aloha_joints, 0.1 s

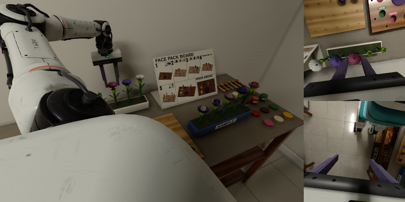R joints 99 42 -62 119 -65 115 -95, 332 -169 372, 0 0 -100, 0 100 0, 128. L joints 55 116 -79 70 -69 76 -137, 144 755 194, 0 0 -100, -100 0 0, 47. Torso joints 402. Base. Head 69 39. Camera 101 80 602, 28 72 -63, 93 -36 0
[0.965, 2.020, -1.372, 1.219, -1.198, 1.333, -2.391, 0.37, 1.735, 0.729, -1.085, 2.077, -1.141, 2.012, -1.665, 1.00, 0.402, 0.000, 0.000, 0.000, 1.201, 0.680]

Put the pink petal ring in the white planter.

[0.966, 2.017, -1.383, 1.222, -1.196, 1.325, -2.389, 0.29, 1.736, 0.729, -1.085, 2.077, -1.140, 2.012, -1.664, 1.00, 0.402, 0.000, 0.000, 0.000, 1.201, 0.680]
